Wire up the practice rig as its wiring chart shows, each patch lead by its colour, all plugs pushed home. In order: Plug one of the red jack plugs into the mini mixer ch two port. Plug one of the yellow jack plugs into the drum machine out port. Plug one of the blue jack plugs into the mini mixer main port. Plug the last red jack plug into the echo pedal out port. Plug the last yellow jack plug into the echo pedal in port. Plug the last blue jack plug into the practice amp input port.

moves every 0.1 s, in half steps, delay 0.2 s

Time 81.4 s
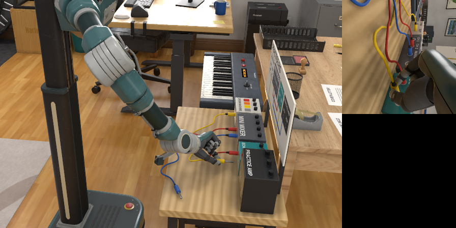C529 R544700530573568501506493600002t515536624i516560625m507545563r490543557l478542551e467599488

hold
R507498500
R513500499501500503500
R517500500
R514500500
R513498502
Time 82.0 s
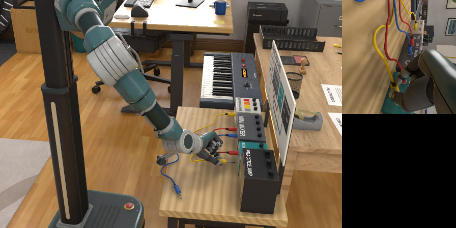C529 R547700530572569501506493600002t515536624i516560625m507545563r490543557l478542551e470599490

R514498500
R516498501
R515496503
R513496502
R512496501
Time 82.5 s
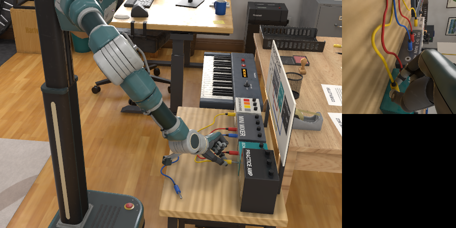C529 R551700530572569501506493600002t516536624i516560625m507545563r490543557l478542551e473599491

R514498500t500508498i501491497
R517498500t500510497i501489496
Rt500511497i501488496r500500499
Rt500513496i502486496
Rt500515495i502485495l500500499
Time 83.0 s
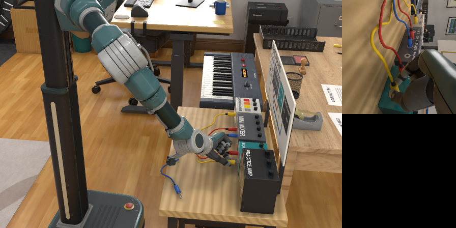C529 R553700529572570501506493600001t517535624i516559625m507545563r490543557l478542551e475599493

Rt500516494i503484494
Rt500512496i502488496
Rt500504499i501496499l500500501
R502498501t500499500i500501500
Rt500499500i500502500
R499500502t500498500
R488502504t500498500i500502500
R475502505499500497500t500497500i499503500
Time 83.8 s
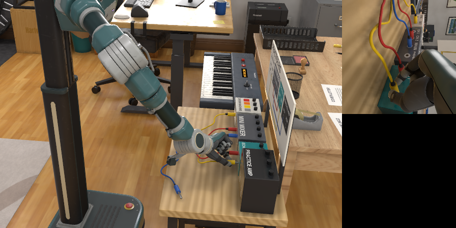C529 R554700529572569501506493600004t517534624i516560625m507545563r490543556l478542551e475599493

R469500506
R471500504499500497500t499498500m500498503r500499504l501498502
R482498505m500497505l500499503
Rm499500506r500498507l501498505
Rt499499500m499500504
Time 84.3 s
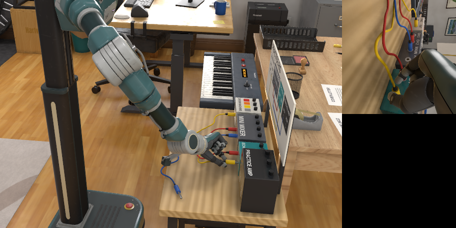C529 R548700530573568501506493600008t516530624i515564625m507544564r490542558l478540553e471599490

Rm500500503r500500503l500500502
Rm500500502r500500502l500500502
Rm500500502r500500502
R497500501m500500502l501499502
Rm500500502r500500502l501500502
Rm500500502r500499501
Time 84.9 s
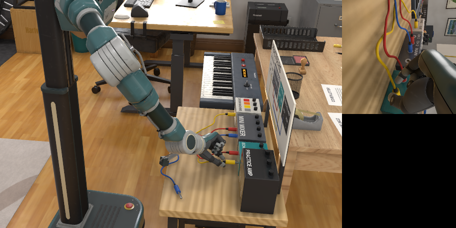C529 R548701530573568501505493600009t515529624i515564625m506542571r490541565l479539559e471599490

hold
Rm500501502
hold
R496498502
R493498503
R492498502
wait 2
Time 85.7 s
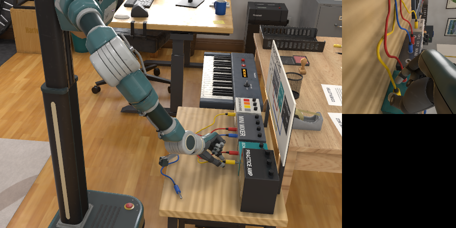C529 R547701530573568501505493600009t515529624i515564625m507543574r490540566l479539560e470599490

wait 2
Rt500502500i500497500
R501500503t500505500i501495500
hold
R501500503t500504500i501495500
R509498501t499504500i500495500
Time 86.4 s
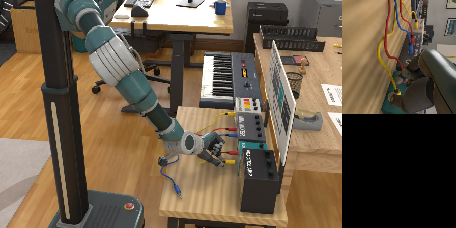C529 R547701530573568501505493600005t515532624i516561626m507544574r490540566l479539560e470599490

R517496500t499504500i500495500
R524496500t499504500i500495500
R526498498t500500499i500498500
R530496499t500504499i501494498m500500499l500500499
R538496497499500497500t499506498i501492497m500500497r500500498l500500498
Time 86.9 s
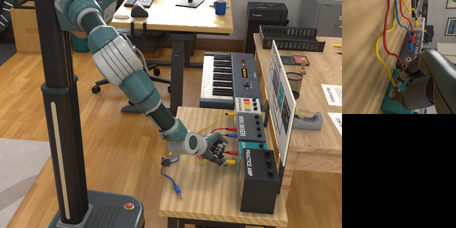C529 R550701530573569501505493600000t516537624i516556626m507544574r490540566l479539560e473599491

R534498496r500500497l500500497
R521498497t499507498m500500497r500500497
R504498498m500500497r500500497l500500498
R496498499
R490498500m500500497r500501498l500501498
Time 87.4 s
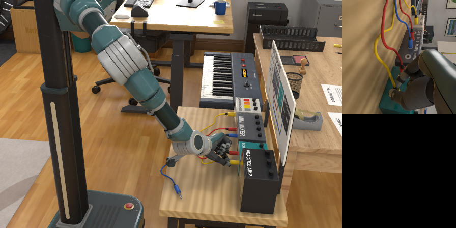C529 R553701530573568502505493600000t517537624i516555626m507544571r490540563l479539557e475600493

R487498501
R489498502t500508498i501491497r500501498l500501498
Rt501510497i502489496m500501498l500501498
Rt501511497i502488496m500501498r500501498
Rt501512496i502487495m500500497r500501498l500501498
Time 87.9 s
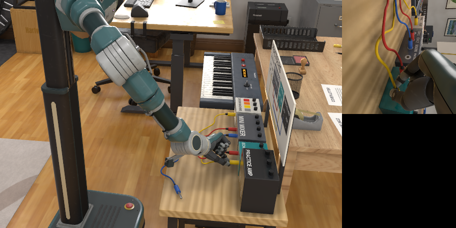C529 R552701530574568501505493600000t515537624i516555626m507544566r490541560l478541554e473600492

Rt501511496m500500498
Rt501506498i501493497m500500501r500500501l501500500
R492500502t501497499i500504499m500500502r500499505l500499502
R489498502t500491500i499511500m500500506r500499504l500499504
R487496501t501490500i499512500l500499503
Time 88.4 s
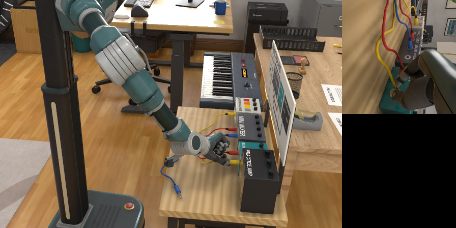C529 R551701529573568501505493600000t515536624i516556625m507544566r490541561l478541554e473600492

R492492502t500492501r500500502
R493490503i499503500m500500502l500500502
R489484502m499500502r500500502
R481478499500504500500r500500502
R471474497500514500500m500500502l500500501
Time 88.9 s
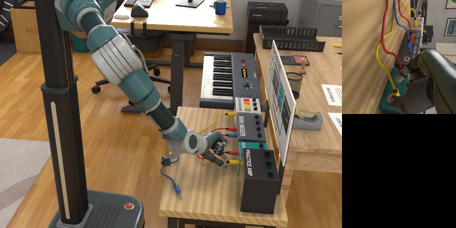C529 R549699529573568501505493600014t515527625i515567625m507544571r490541564l478540557e471598490

R463470494499526502500r500500502l501499502
R453472487497534501500
R447472481497536501500m500499501
R447480478497532501500e396524482
R454484483498526499500e424516491
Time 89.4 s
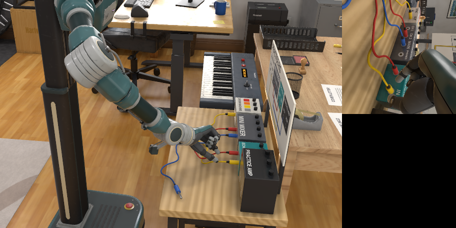C529 R538692525570569482530494595013t515527625i515567625m507544574r490541566l479539559e451599483

R458488483498526499500
R453488477498530499500
R444492472497536501500
R439498468496538502500
R440504467496538502500
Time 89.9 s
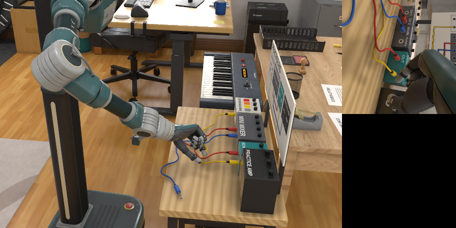C529 R527689518564568465551495586013t515527625i515567625m507543574r490541566l479539559e437598480

R445506467497538501500
R450510471499538502500
R458512474499538502500
R465516476497538501500
R475520480497538501500
